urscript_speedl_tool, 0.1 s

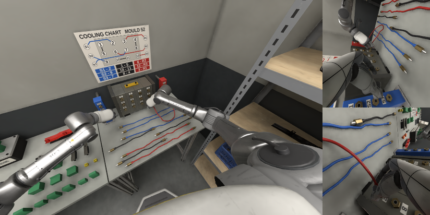R -75 633 639, -8 72 69, -82 34 -46, 0, tips 18 41 122, 19 63 124, 7 48 68, -11 47 60. L -339 566 442, -32 77 56, -87 0 -49, 12, tips 16 -31 122, 18 -71 124, 7 -47 80, -11 -43 71. Base. Camera 712, 0 73 69, 100 0 0

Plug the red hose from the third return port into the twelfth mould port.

speedl(in_tool([-0.001, -0.002, 0.013, 0.00, 0.00, 0.00]), a=5) # right
rq_move(255) # right
set_thumb([0.000, 0.023, -0.010]) # right
set_index([0.002, -0.031, -0.020]) # right
set_middle([0.000, 0.000, 0.000]) # right
set_ring([0.000, 0.000, 0.000]) # right
speedl(in_tool([0.000, 0.000, 0.000, 0.00, 0.00, 0.00]), a=5) # left
rq_move(227) # left
set_thumb([0.000, 0.000, 0.000]) # left
set_index([0.000, 0.000, 0.000]) # left
set_middle([0.000, 0.000, 0.000]) # left
set_ring([0.000, 0.000, 0.000]) # left
set_base([0.000, 0.000, 0.00])
